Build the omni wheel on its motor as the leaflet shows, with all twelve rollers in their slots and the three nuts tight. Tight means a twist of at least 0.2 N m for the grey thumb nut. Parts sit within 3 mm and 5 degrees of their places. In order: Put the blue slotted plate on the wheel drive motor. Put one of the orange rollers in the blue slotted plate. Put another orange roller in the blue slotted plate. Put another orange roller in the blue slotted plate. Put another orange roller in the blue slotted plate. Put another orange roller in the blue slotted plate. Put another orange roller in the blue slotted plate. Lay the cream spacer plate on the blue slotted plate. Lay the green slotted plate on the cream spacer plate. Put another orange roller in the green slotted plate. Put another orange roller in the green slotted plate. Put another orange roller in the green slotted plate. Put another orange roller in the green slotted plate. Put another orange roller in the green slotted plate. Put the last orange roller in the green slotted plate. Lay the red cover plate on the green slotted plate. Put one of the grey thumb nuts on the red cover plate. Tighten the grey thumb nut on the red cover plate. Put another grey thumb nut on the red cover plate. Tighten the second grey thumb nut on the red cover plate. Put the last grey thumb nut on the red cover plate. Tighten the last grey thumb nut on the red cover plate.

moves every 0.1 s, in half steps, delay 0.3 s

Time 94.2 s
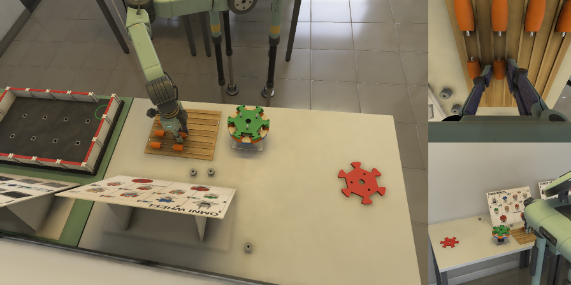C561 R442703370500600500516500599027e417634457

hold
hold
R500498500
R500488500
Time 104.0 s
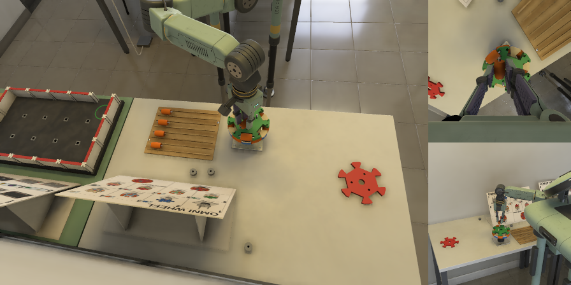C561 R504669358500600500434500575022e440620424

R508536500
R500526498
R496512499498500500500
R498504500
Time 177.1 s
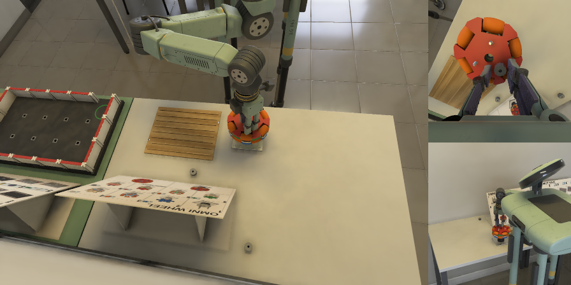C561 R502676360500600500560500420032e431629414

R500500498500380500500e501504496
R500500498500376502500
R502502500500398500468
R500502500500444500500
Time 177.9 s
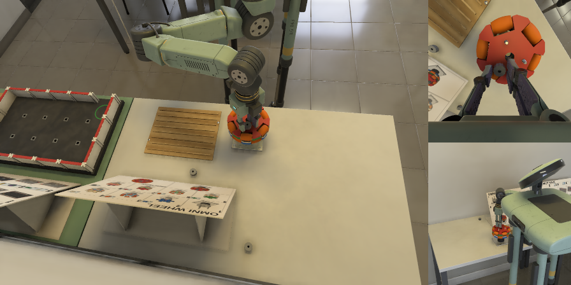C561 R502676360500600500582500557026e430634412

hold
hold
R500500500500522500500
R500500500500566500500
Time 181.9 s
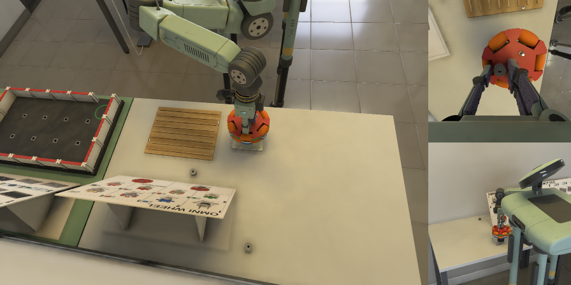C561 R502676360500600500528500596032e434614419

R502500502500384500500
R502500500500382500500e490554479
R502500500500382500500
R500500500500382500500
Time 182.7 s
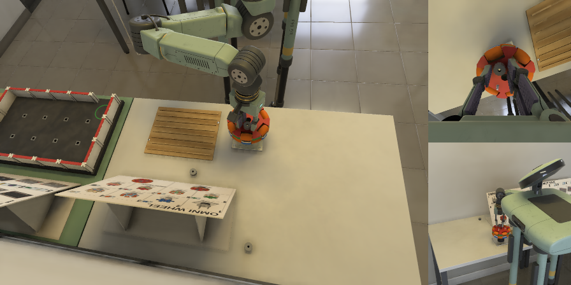C561 R502676360500600500412500547032e431629414

R498500500500382502500e502490502
R500500500500382500500e500500500
R500500500500380500500e501488504
R500500500500380498500e500504500
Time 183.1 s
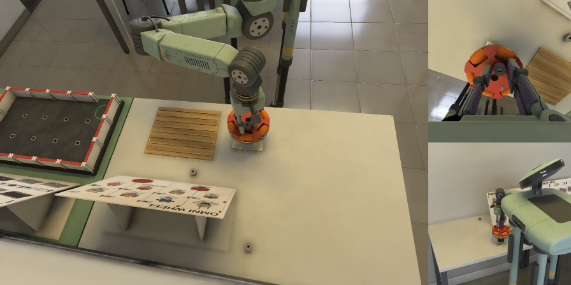C561 R502676360500600500406500465032e431630413

R498500500500380500500e500498502
R500500500500380500500e498504500
R500500500500380500500e500494502
R500500502500382500500e500500502
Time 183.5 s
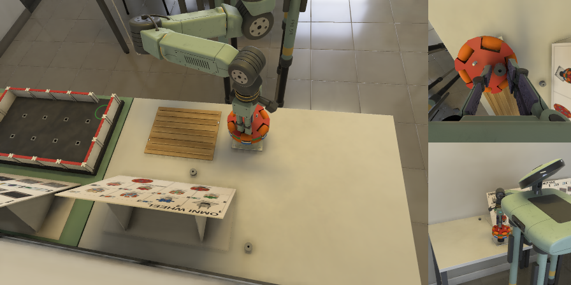C561 R502676360500600500463500407032e431629414

R500500502500382500500e498508500
R500502500500404500468e502492502
R500500498500446500500
hold
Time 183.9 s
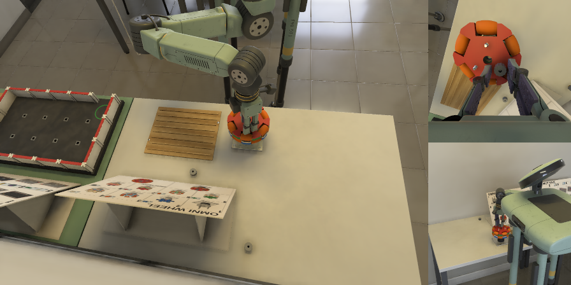C561 R502676360500600500546500411032e431629414

hold
hold
hold
hold
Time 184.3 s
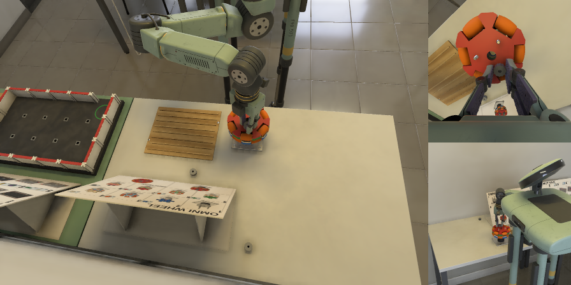C561 R502676360500600500574500432024e431628414

hold
R498500502500520500500
R500502502500564500500
R500502502500598500500
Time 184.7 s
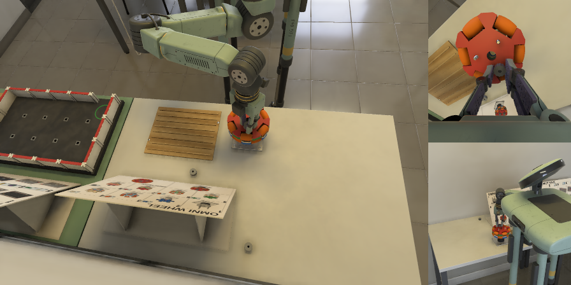C561 R502676360500600500573500432023e431628414

R500502502500612500500
R500500502500614500500
R500500502500616500500e506472511
R500500502500614500500e505482507
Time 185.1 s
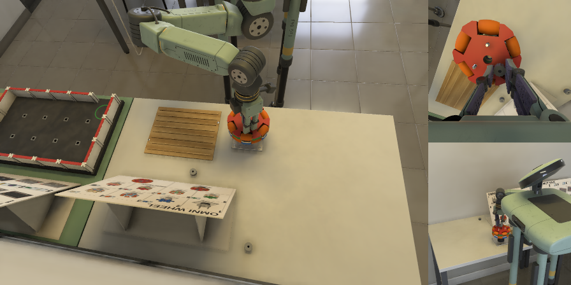C561 R502676360500600500534500406023e431624415

R500500502500614500500e500500500
R500500502500618500500e500502498
R500500502500614500500e498506498
R500500502500614500500e502498500
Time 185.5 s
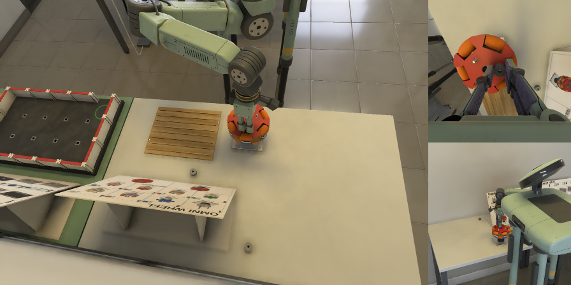C561 R502676360500600500455500411023e433617418

R500500502500616500500e500502500
R500500502500618500500e500498502
R499502504500616500500e500500500
R499502504500610500500e501494504
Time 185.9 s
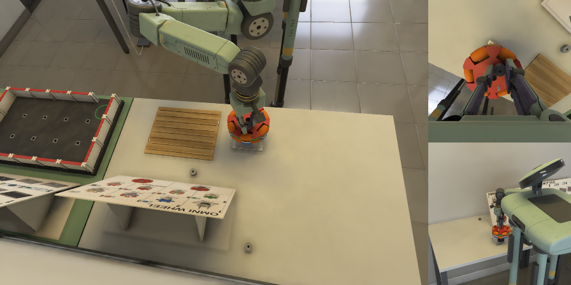C561 R502676360500600500404500471023e432618418

R500502502502602498500e498506500
R500500502502588498500e500500500
R500500502502572500500e502494500
R500500502500554500500e500498502
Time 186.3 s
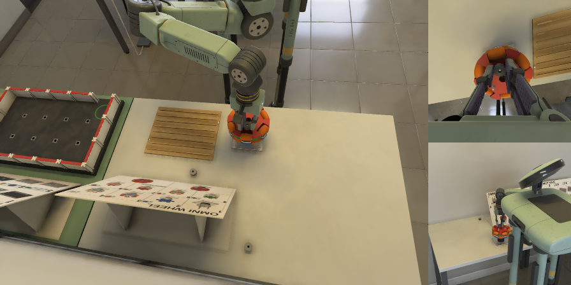C561 R502676360500600499412500548023e433617418

hold
R500500502500510500500
hold
hold
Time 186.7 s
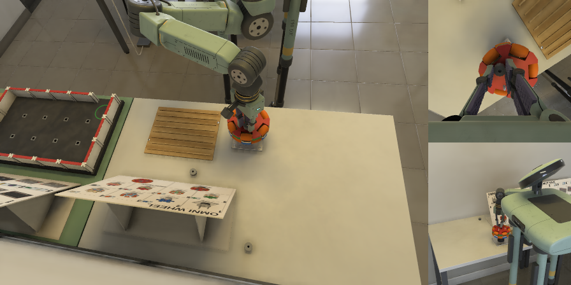C561 R502676360500600500440500580023e433617418

R500500502502502500515
R500500502502502500509
hold
R502500500500502500500
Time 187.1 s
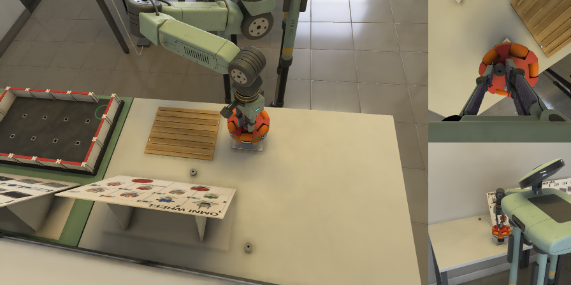C561 R502676360500600500441500581023e433617418

hold
hold
R500494500
R500482502
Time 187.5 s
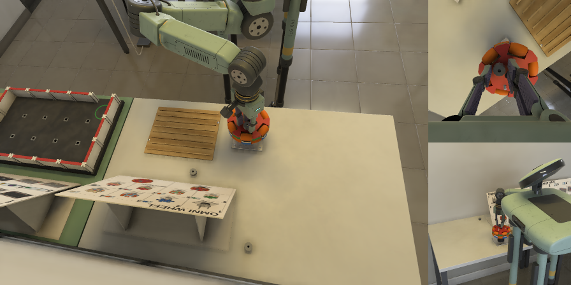C561 R502676360500600500442500582032e433617418

R503472495500496500500
R510466482500490500500
R521478459500480500500
R537500432500464500500
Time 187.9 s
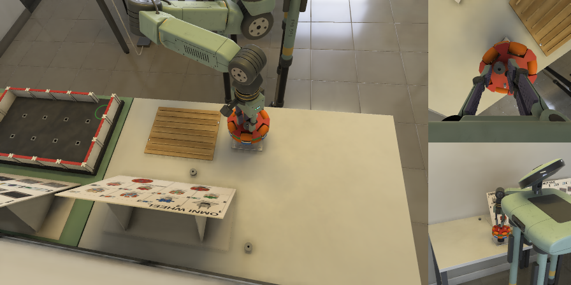C561 R502674360500600500442500582032e433617418

R542522409500450500500
R539534392500440500500e544542399
R527538383498434500540e544552407
R513540382498434500540
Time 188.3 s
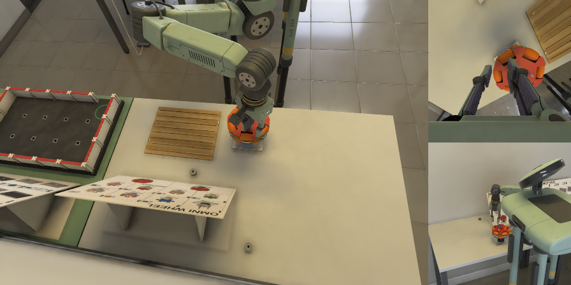C561 R508671350500600501428500569032e437616409

R499540381498434500540
R485542378498432500540
R476542380496432499540
R475540386496432499540
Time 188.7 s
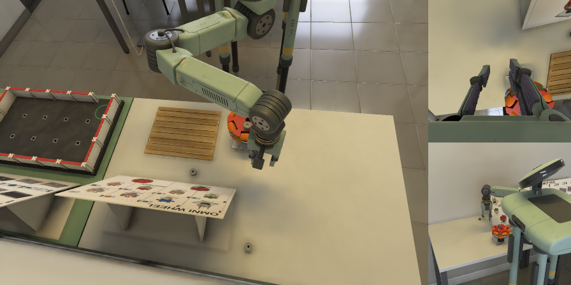C561 R512679326500600501405500530043e446625390

R477540387496432501537
R477542385496432501500
R479542395498438502500
R482536412498446502500
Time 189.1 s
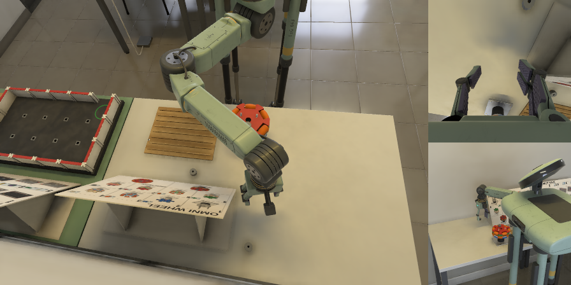C561 R508687302501600502402501482078e457633378

R487530436496460501500
R489526455496476501500
R491524474498488500500
R495524487
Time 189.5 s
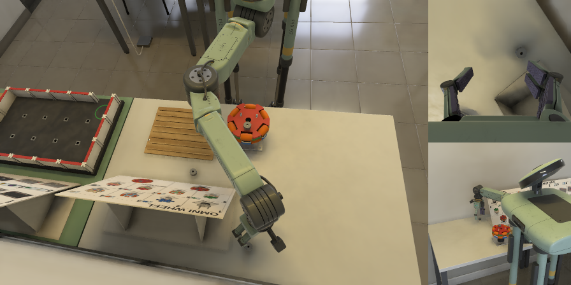C561 R505695283500600502417501444101e472639367

R497516495
R500508500498500502500
hold
R500500500
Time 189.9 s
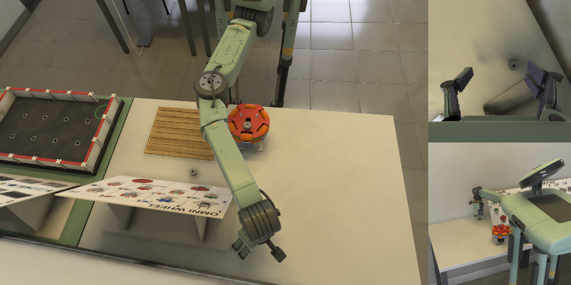C561 R503700278500600501422501437101e478642364

hold
R500506500
R500522500
R498534500
R498538500
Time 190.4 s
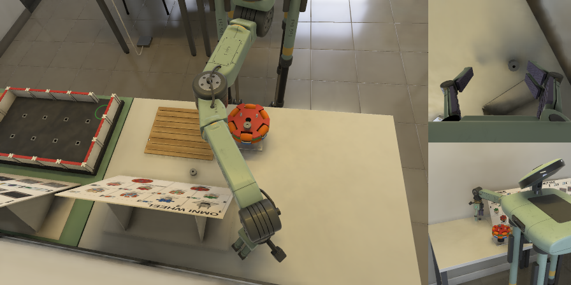C561 R503700278500600500422500437101e478642364

R498528500
R500516500
R500504500500500500488
R500494500
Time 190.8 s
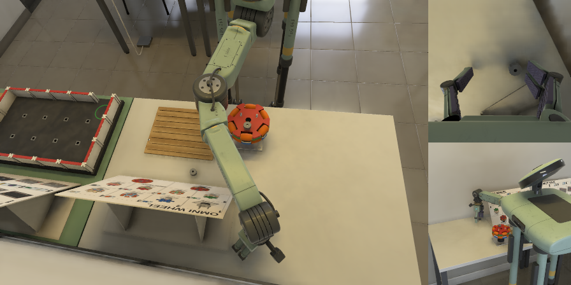C561 R503706278500600501422500437101e477645364

R500490500500500500478
R502490500
R502494500500500500480
hold
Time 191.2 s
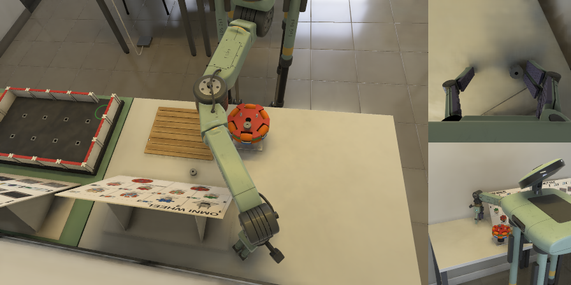C561 R503707278500600501422500437095e477646364

R500498500500500500483
hold
hold
hold
